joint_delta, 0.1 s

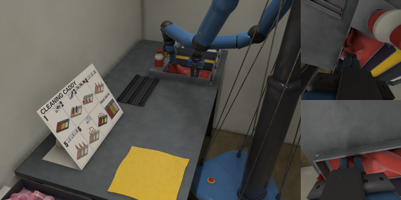R joints -41 17 63 0 -80 -89, 417 82 845, 0 0 -100, 76 65 0, 20. L joints -1 20 73 11 -100 55, 528 165 926, -13 -18 -98, 79 -61 1, 8. Torso joints 831. Base. Camera -764 1094 1708, 71 -42 -56, -51 -86 0

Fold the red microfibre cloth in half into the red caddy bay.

R500502492499503500498 L500501498500500500500 B500500500
